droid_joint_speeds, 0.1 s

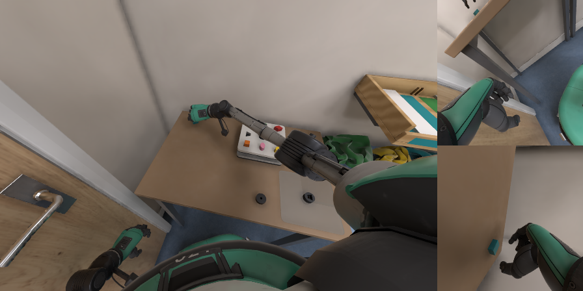R joints 53 18 -49 49 96 -31 -125, 708 -86 853, 81 6 -59, -6 100 1, 28, tips 15 17 124, 15 77 126, 6 44 75, -10 40 66, -21 39 60. L joints -36 32 -7 108 34 -27 -20, 245 238 644, 0 1 -100, -88 47 1, 40, tips 15 -19 125, 21 -74 125, 4 -74 125, -12 -75 122, -27 -77 109. Torso joints 302. Base. Camera 105 -22 1351, 60 -19 -78, -28 -96 2

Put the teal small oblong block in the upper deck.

[-0.02, -0.02, 0.00, -0.01, -0.01, 0.02, -0.01, 0.71, 0.000, 0.000, 0.000, 0.000, 0.000, 0.000, 0.000, 0.000, 0.000, 0.000, 0.000, 0.000, 0.000, 0.000, 0.000, 0.00, 0.00, 0.00, 0.00, 0.01, 0.00, 0.00, 0.58, 0.000, 0.000, 0.000, 0.000, 0.000, 0.000, 0.000, 0.000, 0.000, 0.000, 0.000, 0.000, 0.000, 0.000, 0.000, 0.000, 0.000, 0.000, 0.00]
